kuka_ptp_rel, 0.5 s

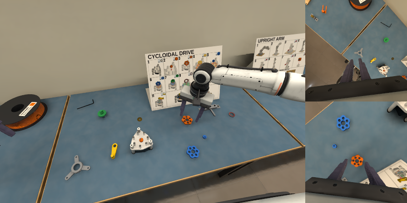R joints 77 45 -94 90 80 -77 84, 493 -250 44, 0 -1 -100, 61 79 -1, 68. L joints 112 73 -86 125 -70 107 -70, 331 311 305, 0 0 -100, 82 -57 0, 21. Torso joints 385. Base. Head -9 48. Camera 148 -12 572, 66 -10 -74, -15 -99 0

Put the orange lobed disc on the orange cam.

R: PTP_REL {A1 -2.72, A2 -1.45, A3 -0.30, A4 -2.85, A5 -1.26, A6 2.84, A7 -1.39}
R: GRIP(67.7)
